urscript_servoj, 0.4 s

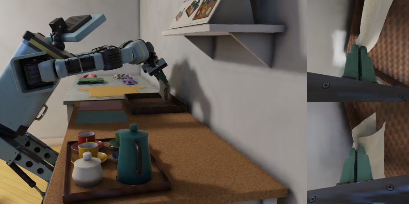R joints 135 11 -91 65 -108 77 -34, 724 -55 156, 53 0 -85, -85 0 -53, 2. L joints 134 23 -89 73 72 -76 -38, 726 136 154, 53 0 -85, -85 0 -53, 2. Torso joints 284. Base. Camera 336 -1682 378, 19 96 -20, 98 -19 0
servoj([2.3571, 0.1913, -1.5806, 1.1331, -1.8796, 1.3439, -0.5920]) # right
rq_move(251) # right
servoj([2.3362, 0.3957, -1.5517, 1.2677, 1.2554, -1.3344, -0.6644]) # left
rq_move(250) # left
set_torso([0.284])
set_base([0.000, 0.000, 0.0000])

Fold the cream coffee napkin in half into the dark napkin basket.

servoj([2.3571, 0.1917, -1.5808, 1.1344, -1.8805, 1.3436, -0.5910]) # right
servoj([2.3362, 0.3959, -1.5518, 1.2687, 1.2547, -1.3342, -0.6636]) # left
rq_move(249) # left
